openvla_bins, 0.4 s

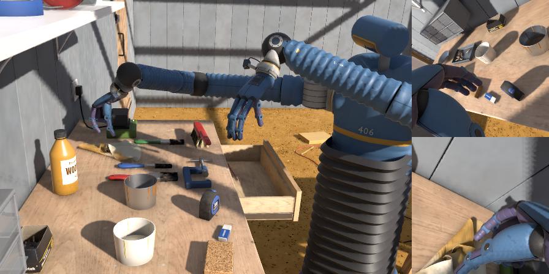R -364 -23 1448, -2 94 35, -94 -14 31, 28, tips 15 10 145, 15 72 142, 6 34 80, -9 31 70. L 115 -24 1102, -3 94 35, 64 -25 73, 116, tips 15 27 139, 23 -111 142, 6 -111 142, -10 -112 137. Camera 742, 3 -94 -35

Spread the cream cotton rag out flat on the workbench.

136 158 131 127 103 115 63 128 127 128 128 128 128 128 128 128 128 128 128 128 128 128 128 128 128 255 128 128 128 128 128 128 128 128 128 128 128 128
